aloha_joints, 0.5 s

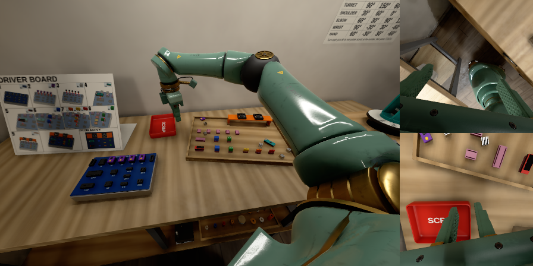R joints 118 33 -107 68 -113 109 102, 624 -271 102, -1 -7 -100, -97 24 -1, 28. L joints 146 64 -108 103 163 -136 90, 451 359 237, 0 0 -100, 0 -100 0, 110. Torso joints 232. Base. Head -38 40. Camera 180 -52 415, 61 -47 -64, -61 -79 0
[2.540, 1.123, -1.877, 1.798, 2.853, -2.368, 1.573, 1.00, 2.065, 0.576, -1.865, 1.188, -1.978, 1.910, 1.773, 0.25, 0.232, 0.000, 0.000, 0.000, -0.657, 0.696]

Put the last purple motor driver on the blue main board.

[2.540, 1.122, -1.877, 1.798, 2.853, -2.368, 1.574, 1.00, 2.030, 0.702, -1.948, 0.988, -1.984, 1.840, 1.334, 0.25, 0.232, 0.000, 0.000, 0.000, -0.657, 0.696]
